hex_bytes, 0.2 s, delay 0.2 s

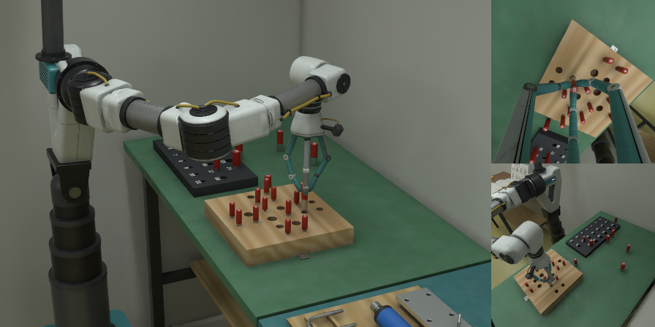R 145 849 1782, -1 100 -3, -91 -2 -42, 10, tips 0 -10 198, 12 6 199, -10 6 199. Base. Camera 1819, 0 40 92, 100 0 0

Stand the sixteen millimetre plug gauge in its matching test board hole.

7F68078278007F4805FFF800800800800800800800800800800800800
